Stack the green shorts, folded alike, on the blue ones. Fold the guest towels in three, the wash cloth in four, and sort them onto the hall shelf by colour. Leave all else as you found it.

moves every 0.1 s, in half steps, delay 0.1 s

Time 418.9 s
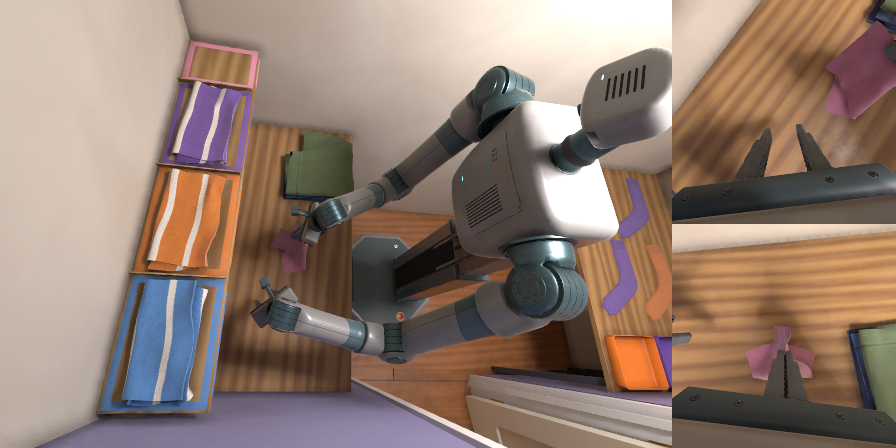C568 R508772337465594504528506596002e596742378 L487780283478594527578500562045e582736247

R467454556497516520500
R471464551498514516500
R478474539500510513500
R488484521499506508500
hold
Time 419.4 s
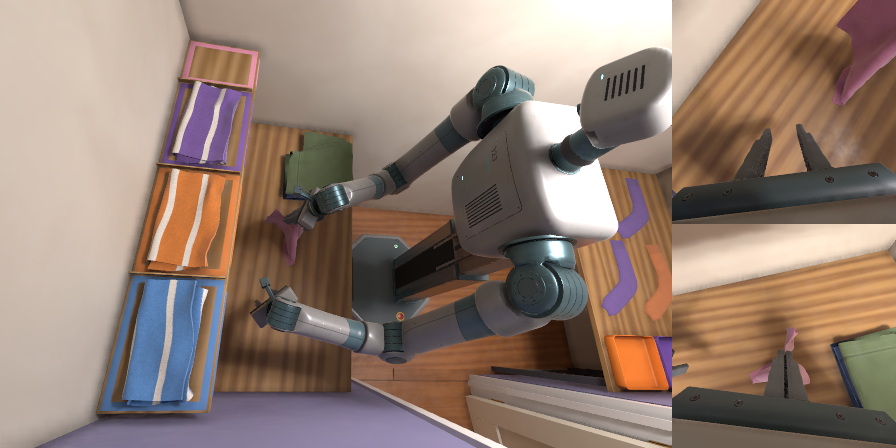C568 R501764347454589507537512592002e596743384 L486779283478594527578500562045e582736247

hold
hold
hold
hold
hold
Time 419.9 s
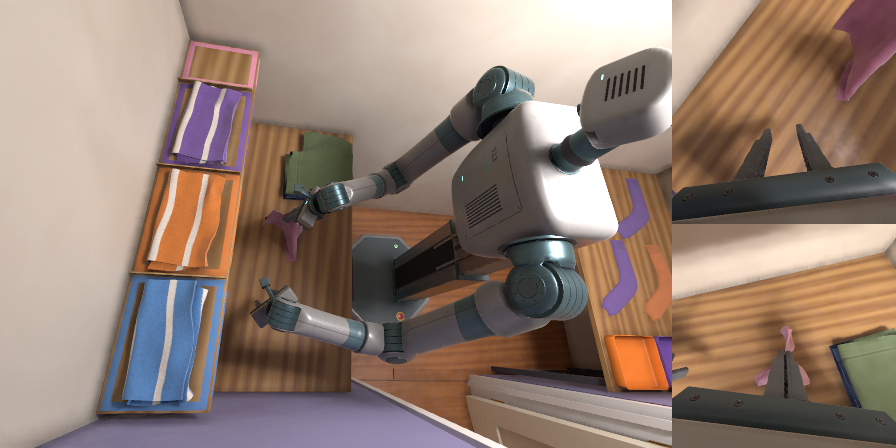C568 R501763348453588507537513592002e596743385 L486780283478594527578500562045e582736247

R501498503
hold
hold
hold
hold
R513504498501500504500
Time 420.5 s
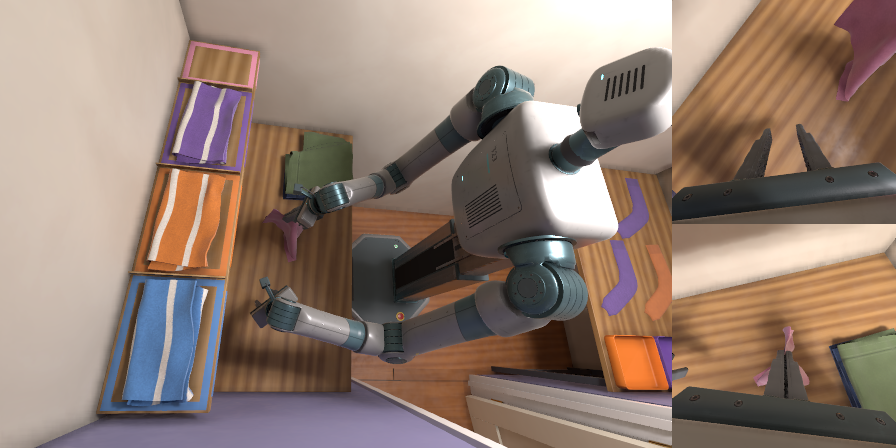C568 R501763348453588507537513592002e596743385 L486780283478594527578500562045e582736247

R527510497500500506500
R544520494498498512500
R555524494499496515500
R560528493498494516500
R560528493498494518500e582514538
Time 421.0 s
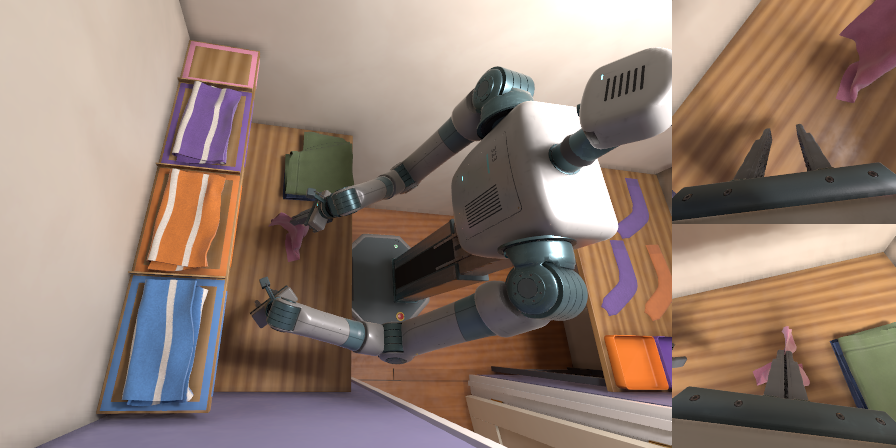C568 R508767347447584506535516592002e605746387 L486780283478594527578500562045e582736247

R555528494498496518500e581510541
R551528495496496518500
R544524496493498513500
R540524495488500509500
R536522494479504499500
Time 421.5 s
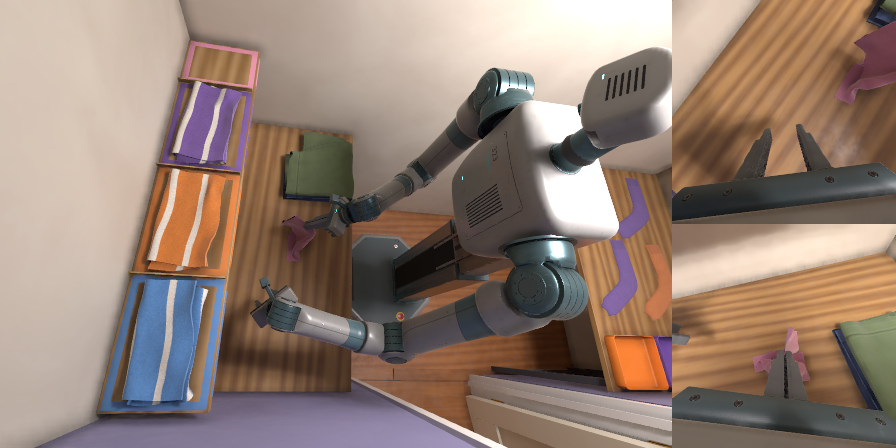C568 R519773345437578502530521593002e623748395 L487780283479594527578500562045e582736247

R536522496472508490500
R533520497467510486500
R530520498467512484500
R529520497467512484500
R526516499467512484500
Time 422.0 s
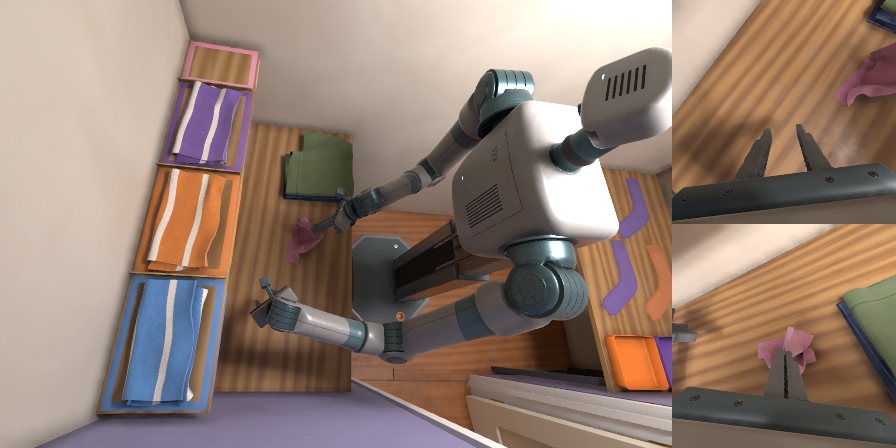C568 R527779344443581488539539583002e633748397 L486780283479594527578500562045e582736247

R524514498467512484500
R522514497467512484500e516498514
R522514497467512484500
R522512497466512484500
R524510498465512485500
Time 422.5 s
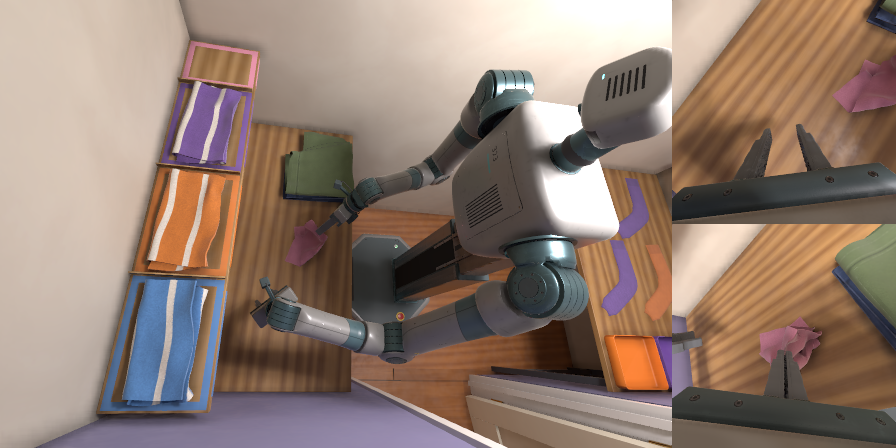C568 R531782343450583474550552569002e638747399 L486779283478594527578500562045e582736247

R524510498467510486500
R524512498467510486500
R525514496467512484500
R527514497466512484500
R529516497467512484500
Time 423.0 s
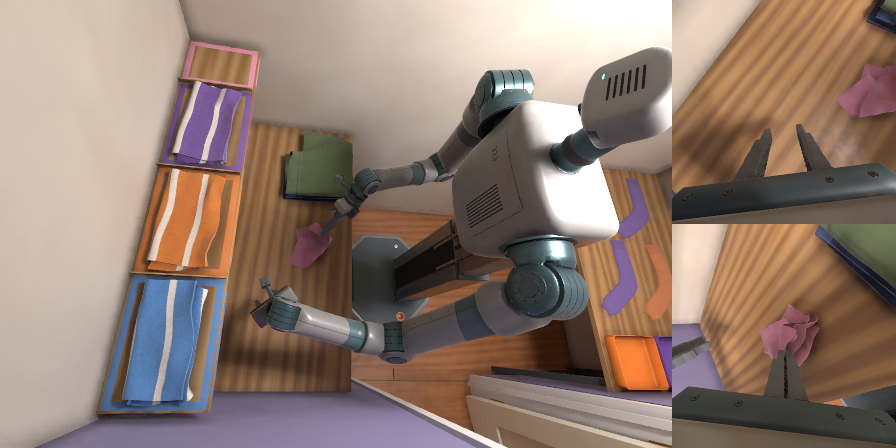C568 R537785343458579455564561546002e644746402 L487779283478594527578500562045e582736247

R530518498470508483500
R536520496476502483500
R542526494486492478500
R549528494496482475500
R555530494502476471500
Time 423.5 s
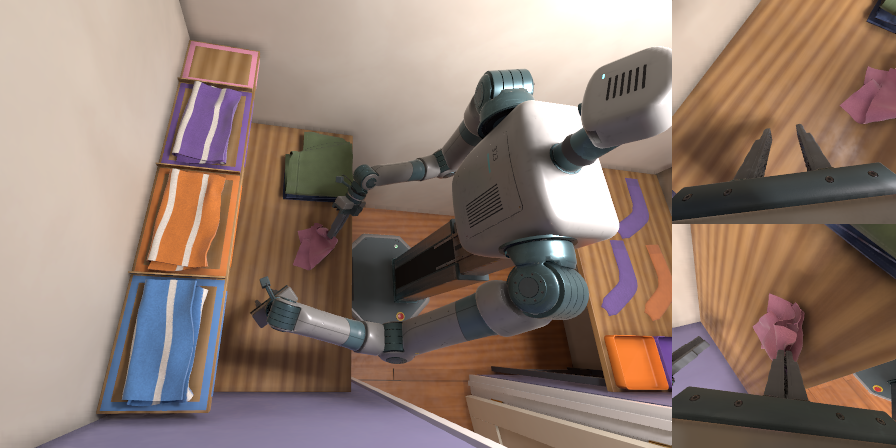C568 R544790341468575442574558534002e648745406 L487779283478594527578500562045e582736247

R559530495504474472500
R551526495502478475500
R541520498503484480500
R526510499502490488500
hold
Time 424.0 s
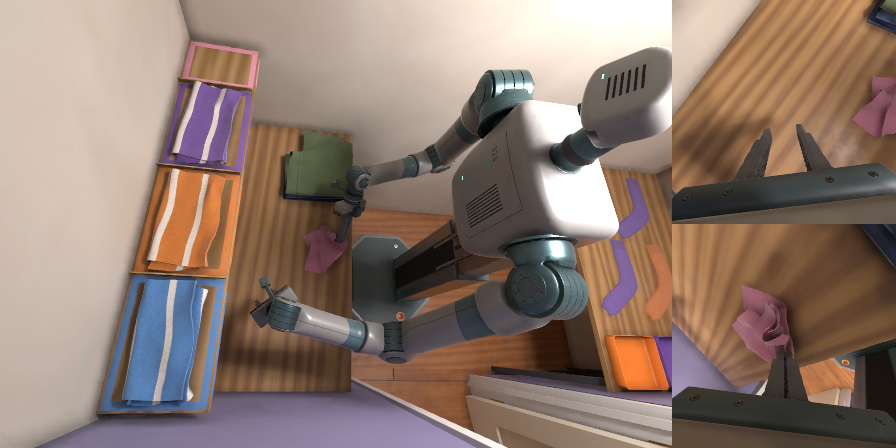C568 R555797340492580440577543547002e641745411 L486780283478594527578500562045e582736247

hold
hold
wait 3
R502498501500500500514
R502498501500500500506 L504498501
R502500501500500500510
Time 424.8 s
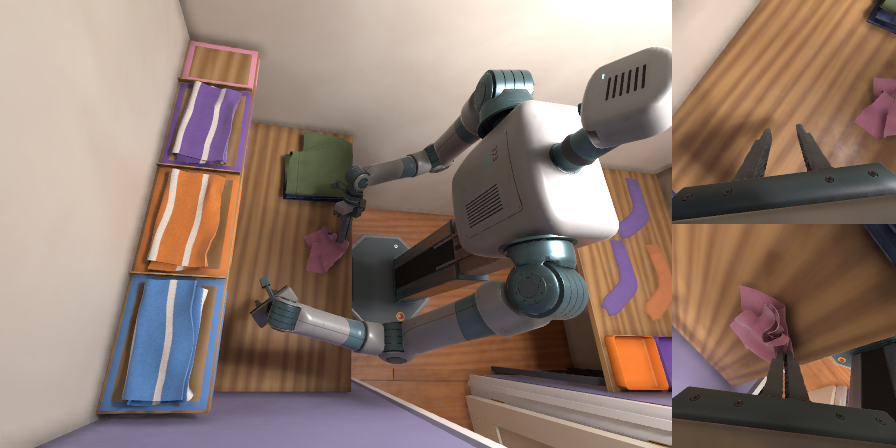C568 R556797340494580440577542549016e640745411 L486780283478594527578500562045e582736247

L505498504
R500500500500500500507
R500498500 L505498504
R502496501500500500503 L505498504
R502482507 L512498508500506500500
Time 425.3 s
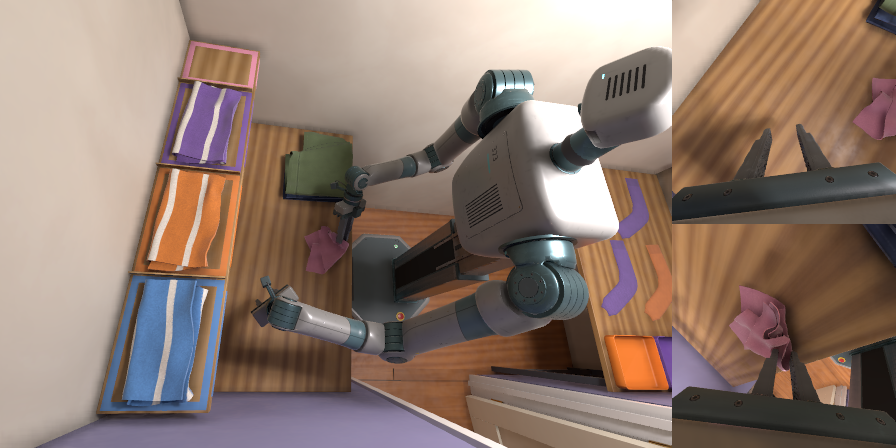C568 R556797340494580440577542549025e639745411 L487779284478594527578500562045e582736248

R502466513501502498506 L520500516500512500496
R495448520503502497500 L532502524500518500500
R489440524504502495503 L542504532500524500500
R484448522505502493500 L549506536500528500500e519510500
R479462516503502491500 L550508539502530501496
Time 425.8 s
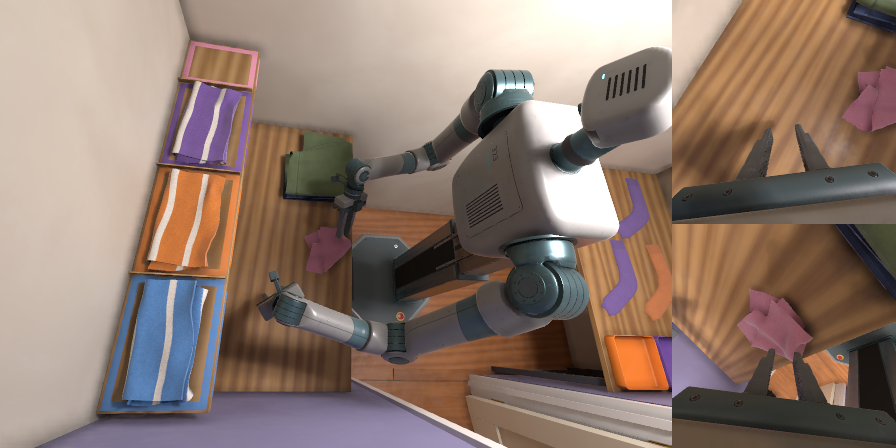C568 R554788344495581442578540548034e637745413 L493780289482594529585500552041e584737247

R468480508505504487500 L551512541502530501500
R452488504507504486500 L549512543502530501500
R437496503509506482500 L549514543502530501500
R429498503509506482500 L548514544504530501497
R427500502509506482500 L547516546504532501507
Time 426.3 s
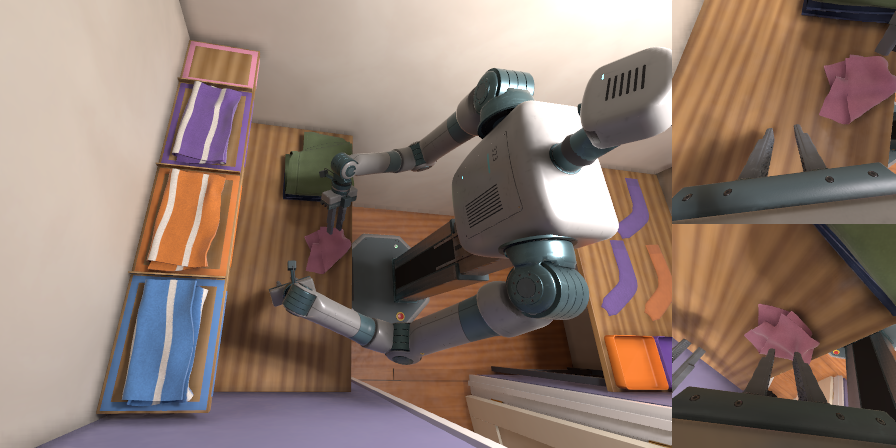C568 R544784346502584446584528547034e623746411 L504783298489593534595500531034e589739247

R432500501509506482500 L547518546504530501500
R443500499510504482500 L547520546503530499500
R455504495510504482500 L547522546503528499500
R465512492508504484500 L550522545501528496500
R470522489508502484500 L552524546501528496500e504506518
